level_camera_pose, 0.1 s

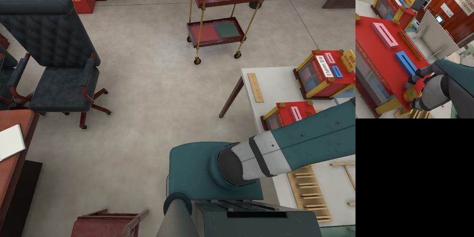R 571 712 180, 1 100 -3, 96 0 29, 2, tips 1 35 124, 29 58 125, 6 45 70. Base. Head 0 66. Camera 1716, 0 91 41, 100 0 0
R643678295501600497596500529002t500500500i500500500m500500500 B500500500 E500500

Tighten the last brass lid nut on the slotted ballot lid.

R643678295501600497596500529000t512508499i493489496
